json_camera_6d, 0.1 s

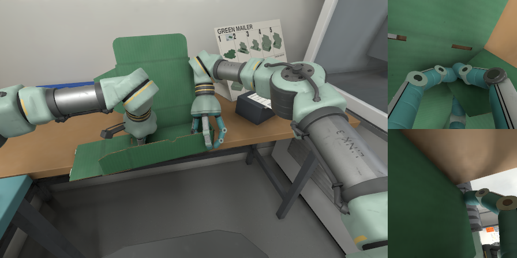R 43 49 562, 6 100 4, 77 -2 -64, 22, tips 0 -12 139, 16 16 143, -15 17 142. L -166 28 593, -19 46 87, -89 -45 5, 1, tips 0 8 144, -2 -2 141, -14 6 147. Base. Camera 402, 0 -79 -62
{"right": {"position": [0.043, 0.049, 0.562], "rotation": [0.641, -0.066, 0.764, 0.765, -0.021, -0.644], "gripper": 0.022, "thumb": [0.000, -0.012, 0.139], "index": [0.016, 0.016, 0.143], "middle": [-0.015, 0.017, 0.142]}, "left": {"position": [-0.166, 0.028, 0.593], "rotation": [-0.416, 0.762, -0.496, -0.890, -0.454, 0.049], "gripper": 0.001, "thumb": [0.000, 0.008, 0.144], "index": [-0.002, -0.002, 0.141], "middle": [-0.014, 0.006, 0.147]}, "base": [0.000, 0.000, 0.000]}

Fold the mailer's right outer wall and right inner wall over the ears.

{"right": {"position": [0.047, 0.054, 0.566], "rotation": [0.626, -0.088, 0.775, 0.774, -0.049, -0.631], "gripper": 0.021, "thumb": [0.000, -0.020, 0.143], "index": [0.014, 0.012, 0.141], "middle": [-0.013, 0.011, 0.142]}, "left": {"position": [-0.166, 0.042, 0.602], "rotation": [-0.416, 0.747, -0.519, -0.891, -0.448, 0.069], "gripper": 0.024, "thumb": [0.000, -0.012, 0.132], "index": [-0.017, 0.010, 0.126], "middle": [0.023, 0.013, 0.121]}, "base": [0.000, 0.000, 0.000]}
